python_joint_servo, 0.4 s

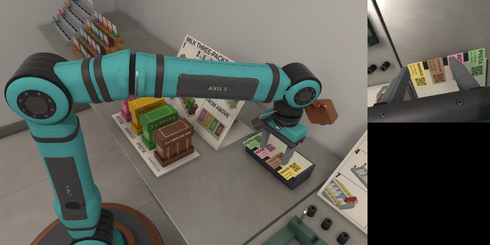R joints 27 -2 99 0 82 -28, 580 -259 147, 0 1 -100, -2 100 1, 68. Base. Camera 80 -555 694, 42 64 -64, 84 -54 0
arm.servo_j([0.465, -0.029, 1.732, 0.007, 1.438, -0.488])
arm.gripper.move(0.068)
base.move(0.000, 0.000, 0.000)

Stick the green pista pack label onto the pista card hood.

arm.servo_j([0.503, 0.041, 1.699, 0.004, 1.397, -0.525])
